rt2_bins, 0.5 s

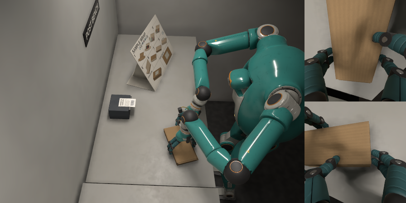R 390 171 34, 31 32 -90, 43 -89 -16, 76, tips 0 -47 146, 12 46 147, -12 46 146. L 382 276 24, 6 3 -100, -90 -44 -6, 110, tips 0 67 145, 12 -60 148, -12 -60 147. Base. Camera 421 989 1141, 11 -66 -74, -99 -17 1

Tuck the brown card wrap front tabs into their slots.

0 131 123 135 128 128 128 105 128 128 128 128 128 128 128 128 129 127 128 128 128 128 128 21 128 130 128 128 126 128 128 126 128 128 128 128
